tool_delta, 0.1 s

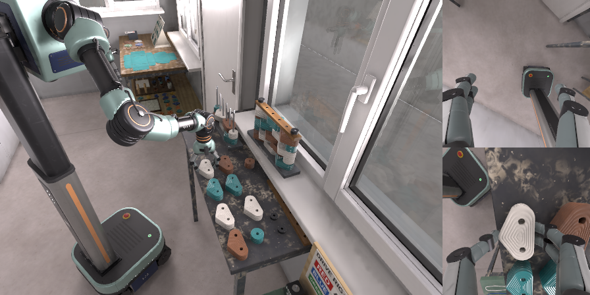R -70 754 812, 0 100 0, 95 0 31, 52, tips 0 -35 145, 12 34 146, -12 34 146. L -621 605 1413, 0 100 0, 78 0 -62, 126, tips 0 75 145, 12 -74 147, -12 -74 147. Base. Camera 782, 0 62 78, 100 0 0

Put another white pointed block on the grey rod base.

R500500493500500500485t500523494i500482496m500481496 L500500500 B500500500
